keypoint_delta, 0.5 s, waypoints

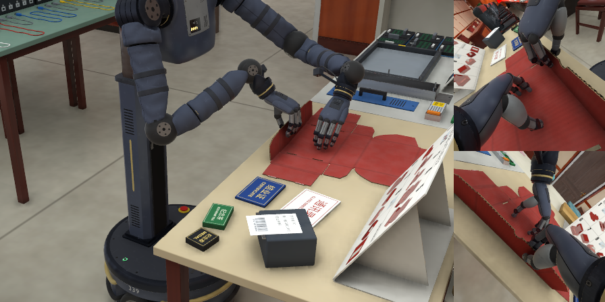R 199 779 1643, 9 99 -5, 97 -10 -21, 0, tips 15 38 124, 21 53 126, 4 52 124, -13 50 122, -28 52 110. L 306 807 1649, -13 99 5, 47 2 88, 76, tips 16 1 124, 21 -80 125, 3 -99 124, -12 -86 122, -28 -82 109. Base. Camera 1624, 1 46 89, 100 -1 0

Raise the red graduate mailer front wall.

R507500497489500507489502506t503533483i499480490m501493496r501496498l500499500 L508438543482504457511493499t499484500i500500500m501519501r500506500l500500500 B500500500
